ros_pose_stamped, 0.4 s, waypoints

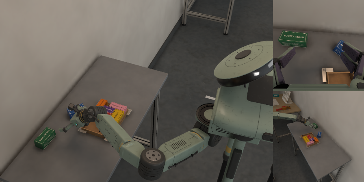R 896 68 103, 77 -18 -61, -12 -98 13, 115. Camera 203 1093 1404, 23 -70 -68, -95 -31 0
pose: {position: {x: 0.8958, y: 0.0676, z: 0.1034}, orientation: {x: 0.898, y: -0.027, z: 0.430, w: 0.088}}
gripper: {position: 0.1151}

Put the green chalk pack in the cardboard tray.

pose: {position: {x: 0.9839, y: 0.1418, z: 0.0814}, orientation: {x: 0.900, y: -0.063, z: 0.430, w: 0.033}}
